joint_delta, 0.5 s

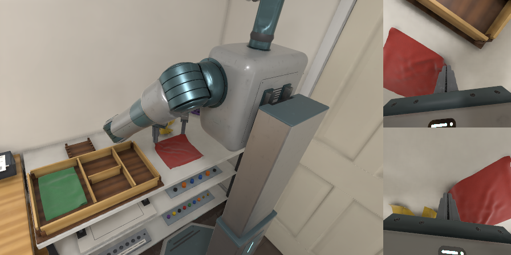R joints 47 31 -76 89 54 -79 6, 567 -177 39, 1 0 -100, -77 63 -1, 2. L joints 45 13 -71 80 46 -87 8, 570 29 43, 0 0 -100, 79 62 0, 2. Torso joints 929. Base. Camera -319 550 855, 62 -56 -56, -60 -79 12

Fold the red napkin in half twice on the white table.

R503561476646482501420502 L502555470648502487422502 B500500500
